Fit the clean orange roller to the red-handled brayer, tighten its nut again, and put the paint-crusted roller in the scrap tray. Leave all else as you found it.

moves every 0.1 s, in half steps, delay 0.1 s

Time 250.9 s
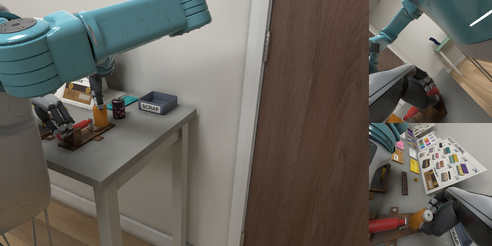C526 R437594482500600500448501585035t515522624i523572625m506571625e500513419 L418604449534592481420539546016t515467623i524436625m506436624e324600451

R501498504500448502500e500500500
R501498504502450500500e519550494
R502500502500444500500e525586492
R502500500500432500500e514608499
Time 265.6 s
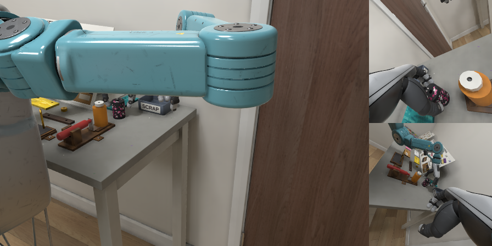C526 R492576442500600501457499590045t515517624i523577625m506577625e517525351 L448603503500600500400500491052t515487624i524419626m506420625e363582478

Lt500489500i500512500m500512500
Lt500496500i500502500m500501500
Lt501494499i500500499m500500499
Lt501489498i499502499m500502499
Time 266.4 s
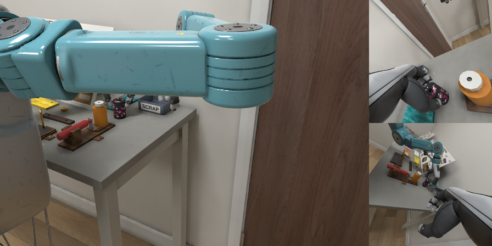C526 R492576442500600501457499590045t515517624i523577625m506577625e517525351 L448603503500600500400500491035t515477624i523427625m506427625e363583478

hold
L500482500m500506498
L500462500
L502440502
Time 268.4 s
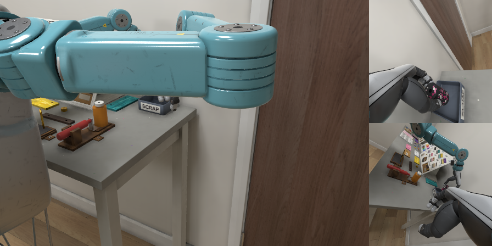C526 R492576442500600501457499590045t515517624i523577625m506577625e517525351 L477587521501600500405501469035t515478624i524427625m506428625e390548483

L500508502
L500520500
L500534500e496504501
L500548500e496506501
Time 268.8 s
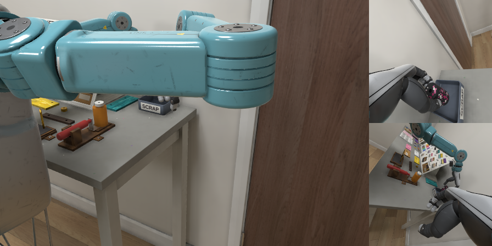C526 R492576442500600501457499590045t515517624i523577625m506577625e517525351 L477591521500600500405500469035t515478624i524427625m506428625e390549482

L500548502e498506498
L500544498e500508498
R500500500 L500532500e500502498
L498524500e502500498
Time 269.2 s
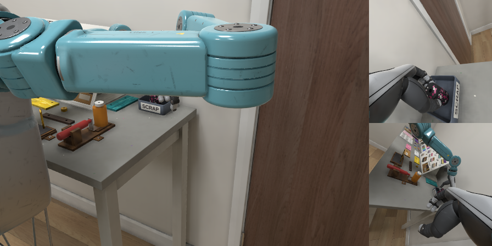C526 R492576442500600501457499590045t515517624i523577625m506577625e517525351 L477601521500600500405500469035t515478624i524427625m506428625e390550482

L500514500e502502498
L500506500e500502500
L500502500
hold
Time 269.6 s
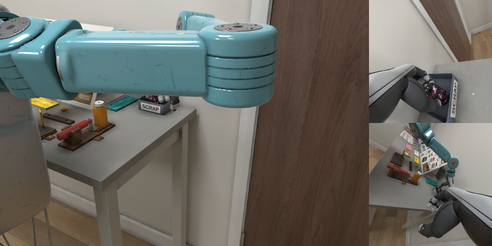C526 R492576442500600501457499590045t515517624i523577625m506577625e517525351 L477602521500600500405500469035t515478624i524427625m506428625e390550482

hold
Lt500493499i500503500m500503500
Lt499500500i500501500m500501500
Lt500501500i500499500m500499500
Lt500502500i500498500m500498500
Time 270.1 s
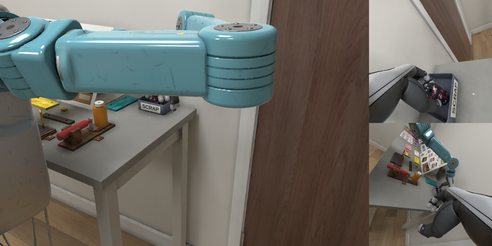C526 R492576442500600501457499590045t515517624i523577625m506577625e517525351 L477602521500600500405500469041t515481625i524425626m506425625e390550482

Lt500502500i500497500m500497500
Lt500502500i500497500m500497500
Lt500503500
hold
Lm500499500
hold
L500492500500502500500t501502500i500498500m500498500
L500478500500504500500e496482509
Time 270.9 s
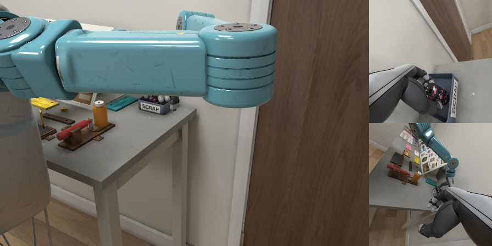C526 R492576442500600501457499590045t515517624i523577625m506577625e517525351 L477601521500600500405500470047t515484625i524422626m506422625e390550482

L500460500500508500500t500504500i500496500m500496500e491470516
L497446497500510500500e486466522
L491442488500514500500t500504500i500497500m500497500e474480529
L480442474498516500500t500502500e463508527
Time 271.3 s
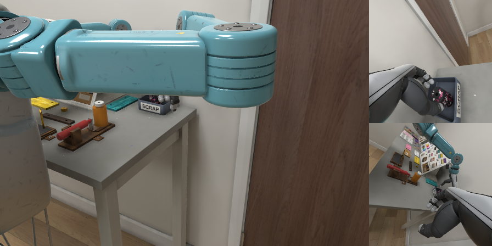C526 R492576442500600501457499590045t515517624i523577625m506577625e517525351 L476591520500600500403501476054t515487625i524419626m506419625e387544487

L466444460498516500500e459540519
L456442452500516500500e459554509
L450444450500516500500e466550504
L452450451500516500500e474538502
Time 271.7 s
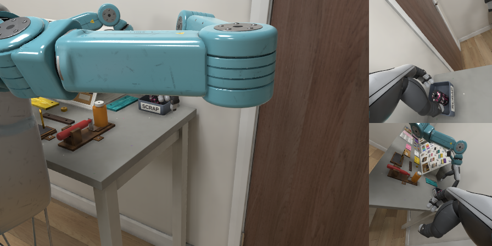C526 R492576442500600501457499590045t515517624i523577625m506577625e517525351 L468579511501600500401501488055t515488625i524418626m506418625e378554490

L462460459498514502500e482524500
L473472469498510502500e492514500
L483484481498506500500e496508499
hold
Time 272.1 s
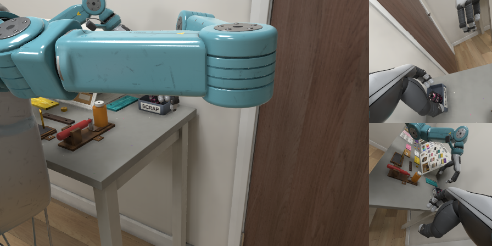C526 R492576442500600501457499590045t515517624i523577625m506577625e517525351 L461573504501600500400501495055t515488625i524418626m506418625e375558490

hold
hold
hold
hold
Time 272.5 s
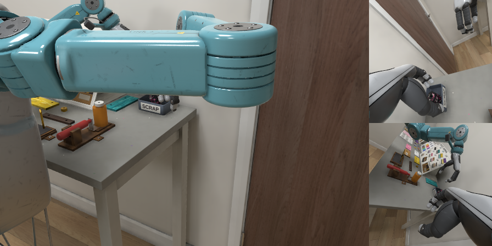C526 R492576442500600501457499590045t515517624i523577625m506577625e517525351 L461573504501600500400501496055t515488625i524418626m506418625e375558490

hold
hold
hold
hold
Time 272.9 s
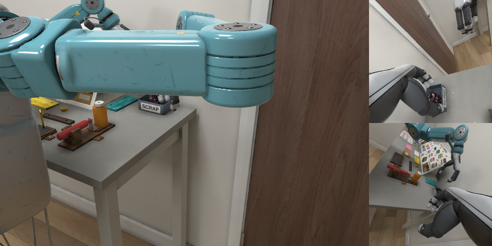C526 R492576442500600501457499590045t515517624i523577625m506577625e517525351 L461573504501600500400501496055t515488625i524418626m506418625e375558490

hold
hold
hold
hold
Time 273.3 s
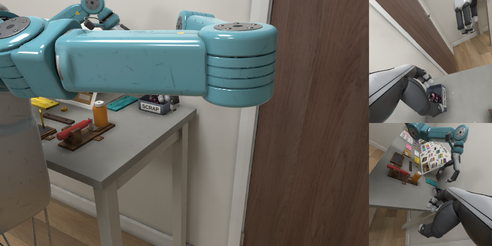C526 R492576442500600501457499590045t515517624i523577625m506577625e517525351 L461573504501600500400501496055t515488625i524418626m506418625e375558490

done
